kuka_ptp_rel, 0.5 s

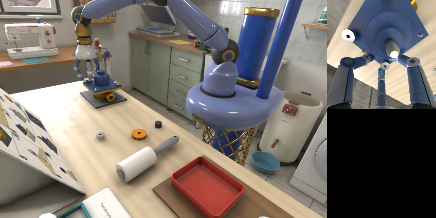R joints 43 47 0 68 0 65 -57, 484 -397 86, 0 0 -100, 97 24 0, 37, tips 0 -26 146, 23 13 146, -24 14 147. Torso joints 558. Base. Camera 801 448 410, -60 -64 -48, -75 65 6

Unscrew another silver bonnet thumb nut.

PTP_REL {A1 -1.01, A2 0.39, A3 0.04, A4 -0.78, A5 -0.03, A6 0.38, A7 1.05}
GRIP(35.4)
SET_middle({middle_x 1.3, middle_y -0.6, middle_z -0.8})
